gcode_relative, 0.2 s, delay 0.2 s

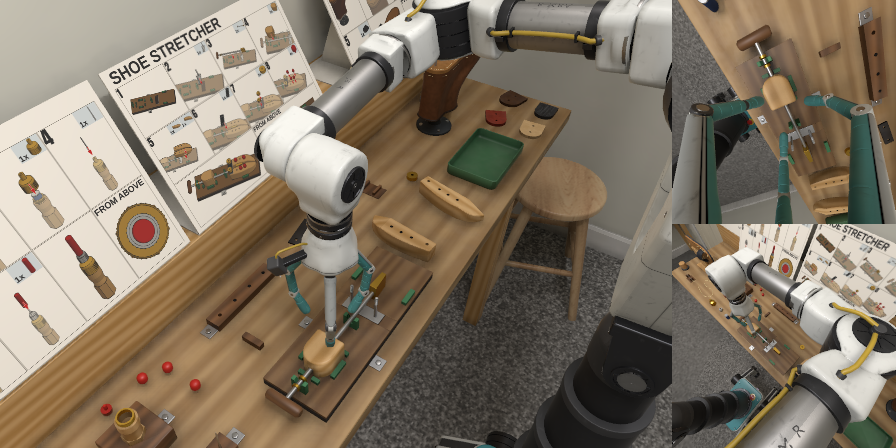R 407 85 108, 1 0 -100, 53 -85 1, 69, tips 0 -41 199, 36 20 199, -35 20 199. Base. Camera 125 551 835, 36 -62 -69, -87 -50 0

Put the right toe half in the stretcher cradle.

G91 G1 X3.9 Y-37.9 Z-3.4 A0.2 B0.1 C-19.4 S69.7
